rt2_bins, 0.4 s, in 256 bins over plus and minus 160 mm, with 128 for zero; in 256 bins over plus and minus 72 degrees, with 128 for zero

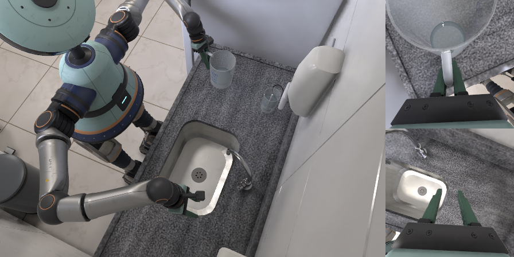R 568 -273 340, 36 10 -93, 26 -97 -1, 40. L 362 356 211, 41 -15 -90, -34 -94 0, 12. Camera 657 -397 1282, -20 36 -91, 92 40 -4

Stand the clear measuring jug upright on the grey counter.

0 128 128 128 128 128 128 129 128 128 127 128 129 128 99
